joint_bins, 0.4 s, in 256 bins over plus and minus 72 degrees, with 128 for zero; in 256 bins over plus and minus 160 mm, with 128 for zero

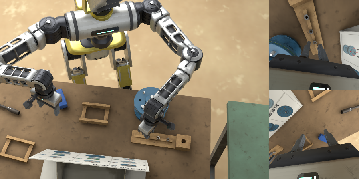R joints 87 68 -64 117 -80 111 -83, 362 -294 961, 0 0 -100, -72 -70 0, 65. L joints 91 20 -91 74 92 -90 90, 521 84 856, -1 0 -100, 59 -81 -1, 26. Torso joints 307. Base. Camera 1249 -288 2466, -50 20 -84, 28 96 6

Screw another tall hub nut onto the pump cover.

128 128 128 128 128 128 128 150 125 127 127 126 126 130 127 55 128 128 128 128
